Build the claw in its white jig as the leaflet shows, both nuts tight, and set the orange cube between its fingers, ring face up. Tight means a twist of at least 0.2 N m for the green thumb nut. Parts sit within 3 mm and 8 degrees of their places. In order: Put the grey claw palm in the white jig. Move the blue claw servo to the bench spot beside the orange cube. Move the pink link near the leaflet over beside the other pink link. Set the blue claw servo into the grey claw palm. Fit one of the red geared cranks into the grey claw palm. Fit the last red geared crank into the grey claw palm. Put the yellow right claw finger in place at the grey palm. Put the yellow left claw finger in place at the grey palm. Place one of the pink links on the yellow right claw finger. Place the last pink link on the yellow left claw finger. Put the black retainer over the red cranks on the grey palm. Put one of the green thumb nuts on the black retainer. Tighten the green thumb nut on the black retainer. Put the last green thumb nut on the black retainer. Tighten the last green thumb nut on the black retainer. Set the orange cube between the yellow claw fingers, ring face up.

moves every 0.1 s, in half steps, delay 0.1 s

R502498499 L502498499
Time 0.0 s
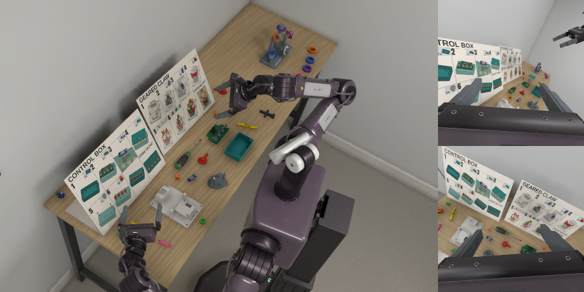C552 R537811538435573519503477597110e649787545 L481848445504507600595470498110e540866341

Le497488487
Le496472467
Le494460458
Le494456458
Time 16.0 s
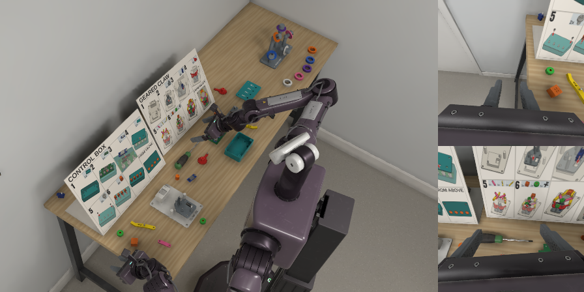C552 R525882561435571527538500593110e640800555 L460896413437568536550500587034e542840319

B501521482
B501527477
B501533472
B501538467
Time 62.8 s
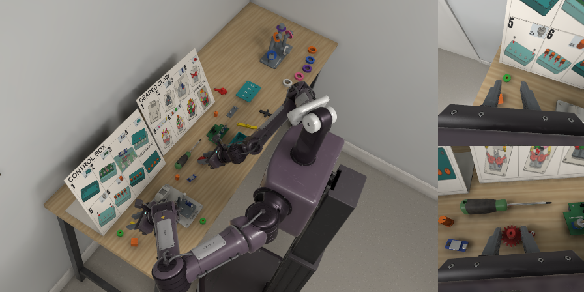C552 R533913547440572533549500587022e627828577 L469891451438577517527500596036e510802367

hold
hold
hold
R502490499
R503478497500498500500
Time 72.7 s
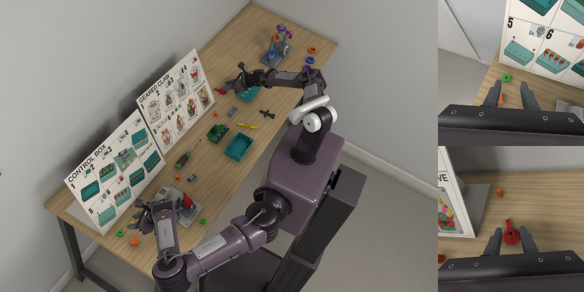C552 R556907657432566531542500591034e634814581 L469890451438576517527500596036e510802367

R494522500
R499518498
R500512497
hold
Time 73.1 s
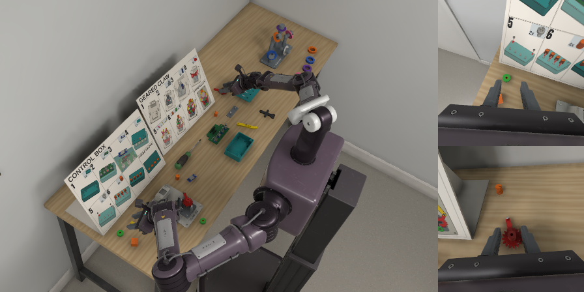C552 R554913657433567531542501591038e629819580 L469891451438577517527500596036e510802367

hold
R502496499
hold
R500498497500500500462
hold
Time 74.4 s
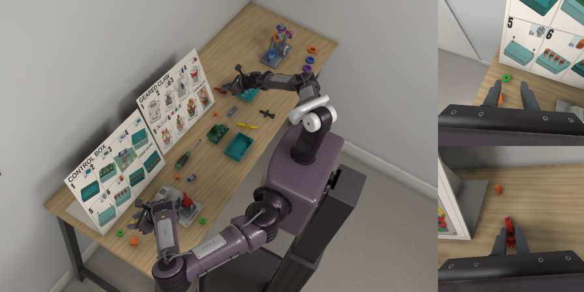C552 R554910657433567531542501591015e631816581 L469891451438577517527501596036e510802367

R500438494500496500500
R499422493
R497414484500496500500
R492420460500494500500
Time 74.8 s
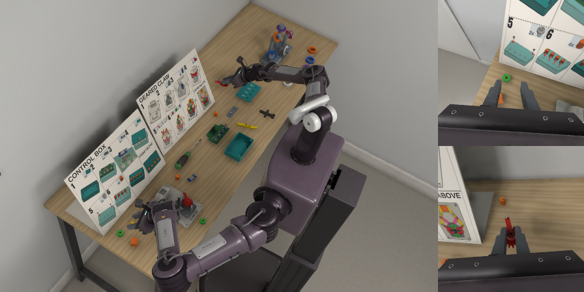C552 R554894656432567530540500592015e639806582 L469891451438577517527501596036e510802367

R486434431500494500500
R481456409500494500500
R479476397500492500500
R478490396501492502500
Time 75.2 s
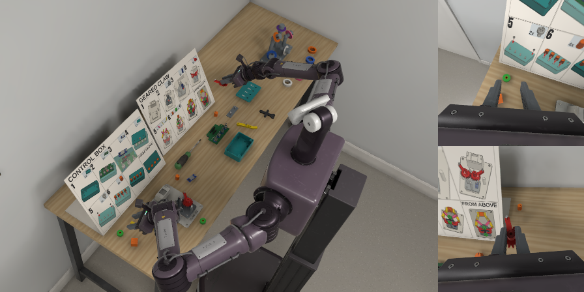C552 R550884638431567527536500593015e650797579 L469890451438576517527500596036e510802367

R478496396498492501500
R479500395498494501500
R479498395500494500500
R478498393500492500500
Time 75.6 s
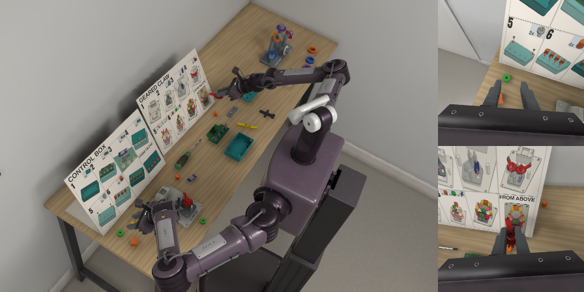C552 R545884618430567524532500595015e653795578 L469891451438577517527501596036e510802367

R478498393500492500500
R479498395500492500500
R479498395500492500500
R479500395498492501500
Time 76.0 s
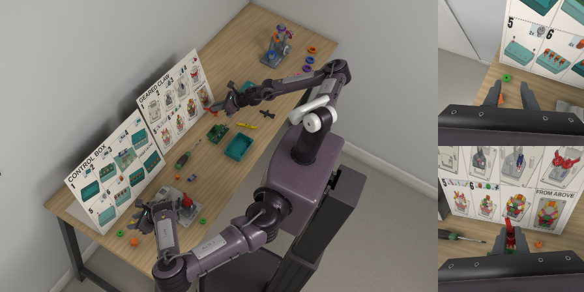C552 R540884595429567519526500597015e653795578 L469891451438577517527500596036e510802367

R478500396498492501500
R478500393500492500500
R479498395500492500500
R479498395500492500500
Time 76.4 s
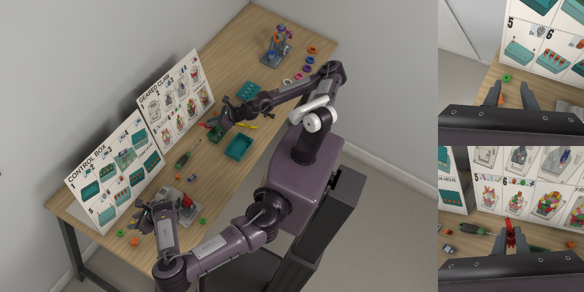C552 R535884572427567515520501598015e650798579 L469891451438577517527500596036e510802367

R479498395500492500500e456532510
R479500395500492500500e449532511
R479498397501492502500e444538508
R479500395500492500500
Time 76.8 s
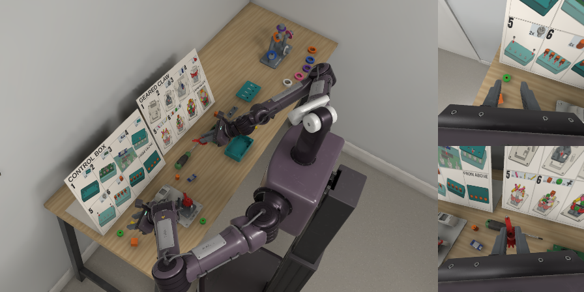C552 R529884549427567511515500599015e642804581 L469890451438577517527500596036e510802367

R479498395500492500500
R479498395500494500500
R481500396500494500500
R481500396500492500500
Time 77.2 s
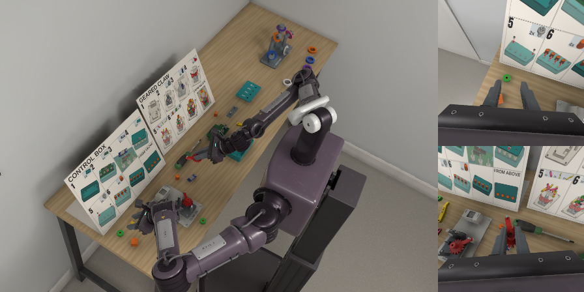C552 R524884526426567507509500600015e628815582 L469891451438577517527500596036e510802367

R481500396498494501500
R481500396498494501500
R481502396500494500500
R482506398501494502500
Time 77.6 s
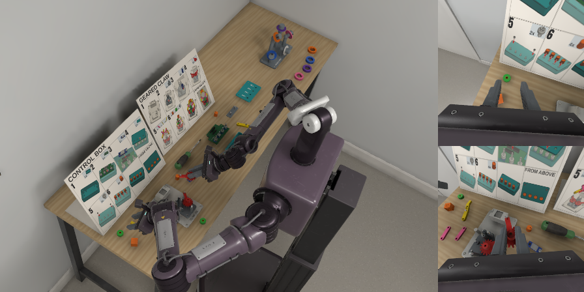C552 R518884500426567503504500600015e606830574 L469891451438577517527500596036e510802367

R483516402500494500500
R485530416500496500500
R490542432500496500500
R495546457
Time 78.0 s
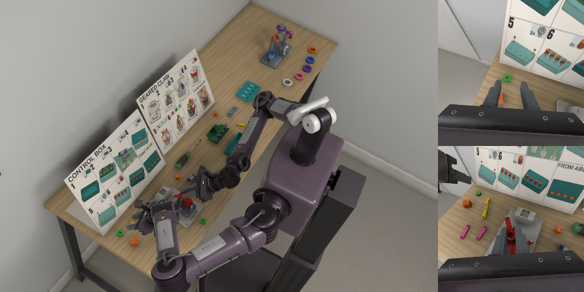C552 R514890483426567501501500600015e592835565 L468891451438577517527500596036e510802367

R499548477
R501540492498500501500
R503530497
R503514500
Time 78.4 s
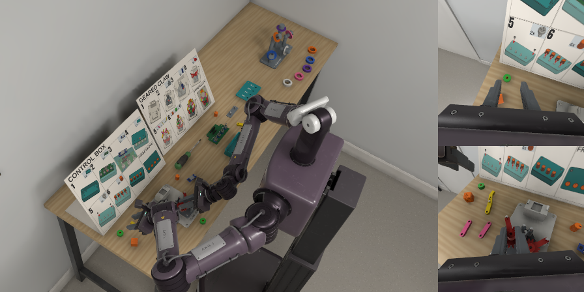C552 R513899478425567500500500600015e583836559 L469891451438577517527500596036e510802367

hold
hold
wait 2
R504500502
R507502502
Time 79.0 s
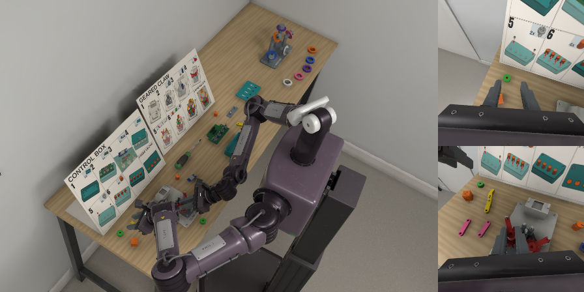C552 R513900478426567500500500600015e583836558 L469891451438577517527500596036e510802367

hold
hold
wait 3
R504500499499500498500
R504502499
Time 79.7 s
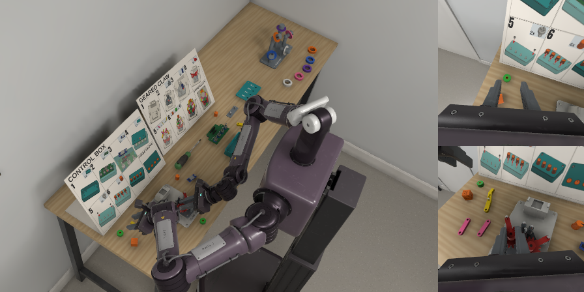C552 R514901478426567500500500600015e583836559 L469891451438577517527500596036e510802367

R504502502
R504502502
R503504500
R503506500
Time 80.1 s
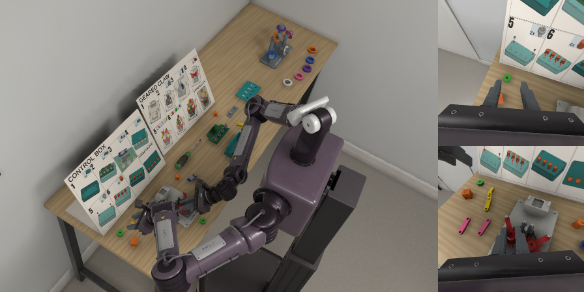C552 R514902478426567499500501600015e583836558 L469891451438577517527500596036e510802367

R501506502
R501504502
R503504500
R503506500
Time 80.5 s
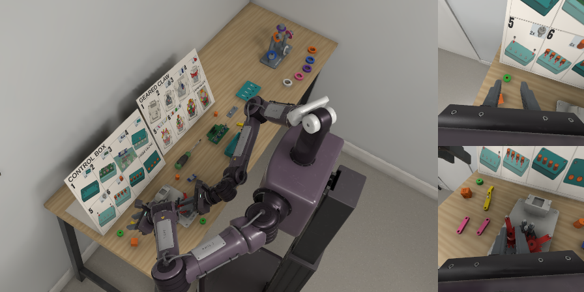C552 R514903478426567500500501600015e583836558 L469891451438577517527500596036e510802367

R503506500
R503504500
R503504500
hold
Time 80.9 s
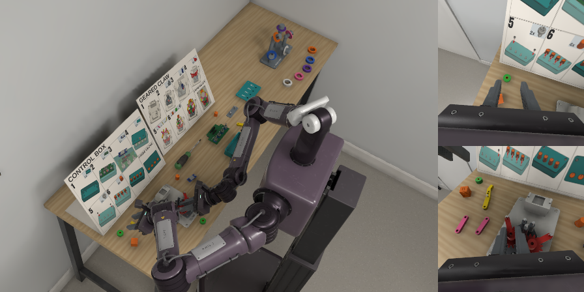C552 R514904478426567500500501600015e582836558 L469891451438577517527500596036e510802367

hold
R503498500
hold
hold
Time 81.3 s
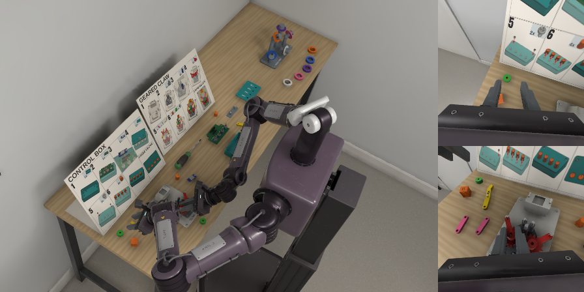C552 R514904478426567500500501600015e583837558 L469891451438577517527500596036e510802367

hold
R503500500500500500514
R503500500500500500509
hold
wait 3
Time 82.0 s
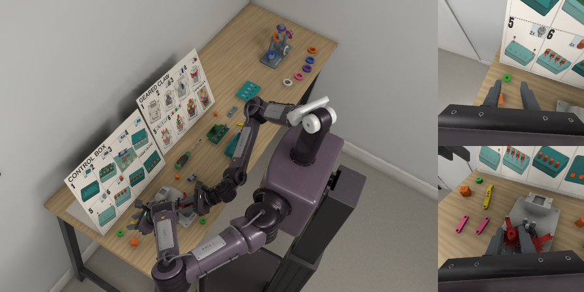C552 R514904478426567500500501600027e583837558 L469891451438577517527500596036e510802367

hold
hold
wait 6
R503492500 L505502503
R504478502 L515508508500498500500
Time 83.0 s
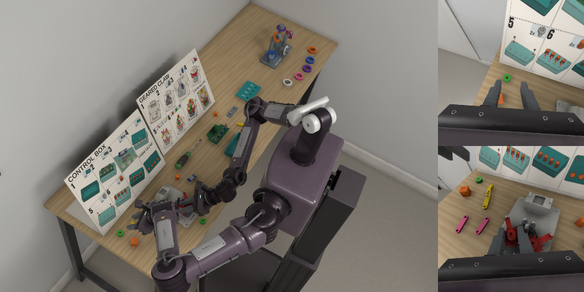C552 R514904478426568500500501600024e583837558 L469891451438577517527500596036e510802367

R506462508 L527516514500496497500
R512452521500500497500 L538524520499496496500
R522452539501500492500 L545530525499496496500
R536464564500502487500 L550536529499494496500
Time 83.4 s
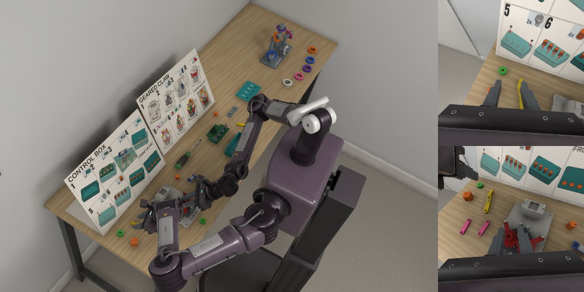C552 R516895482428570500500501600024e591837563 L476896455440578515524500597036e507806373

R544476581500502487500 L549538527499492496500
R548488588498502486500 L539540522499494496500
R547496591500502484500 L528538515499496496500
R549498592501502483500 L518534509
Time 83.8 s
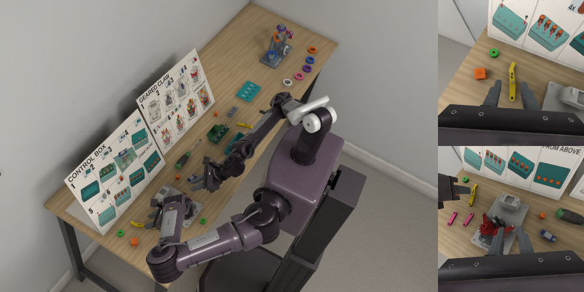C552 R525891499435576500502502600024e610838570 L484904459441580512520500598036e505812381

R549498592500502482500 L508524504
R549500592499502480500 L504512499499500498500
R549500592499502480500
R549500592500504479500
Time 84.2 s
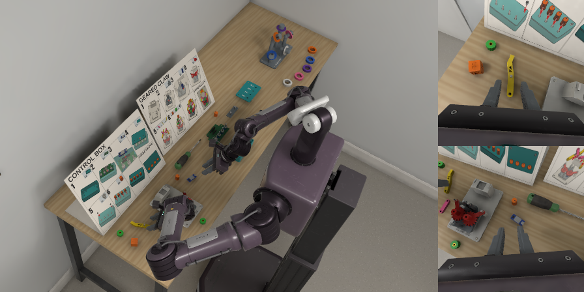C552 R536891519446584500503501600024e626832575 L485909460442581511519500598036e504816384

R547498591500504479500
R547498591500502479500
R547498591498502478500
R547498591498504478500
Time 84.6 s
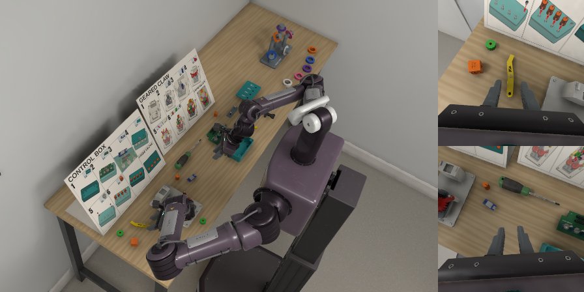C552 R547891540461592501505501600024e635818579 L485909460442581511519500598036e504816384

R549498592500504479500
R547498591500502479500
R547498591500502482500
R549498589500502482500
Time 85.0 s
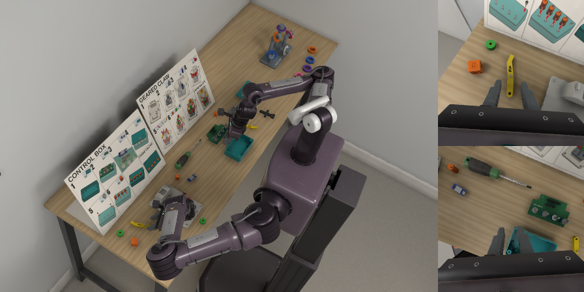C552 R557890560476597501508501600024e643808581 L485909460442581511519500598036e504816384

R550496591500502482500
R547496591500502482500
R549498589500502482500
R549500589500502484500
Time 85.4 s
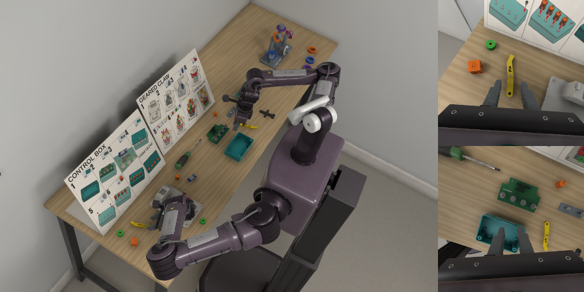C552 R570890583491600500509501600024e647801580 L485909460442581511519500598036e504816384

R546502586500502487500
R541506577501500489500
R534512563501500492500
R526522543
